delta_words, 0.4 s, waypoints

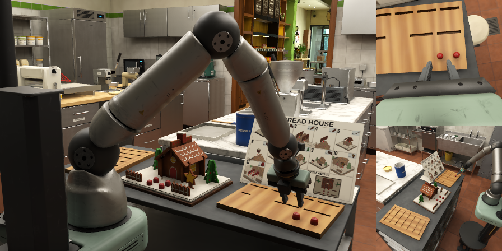R 315 436 1023, 29 87 40, 81 0 -59, 36. Base. Camera 525, 0 20 98, 100 -1 0

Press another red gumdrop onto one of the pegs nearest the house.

R right 6 down 8 away 2 tipaway 0 B500500500
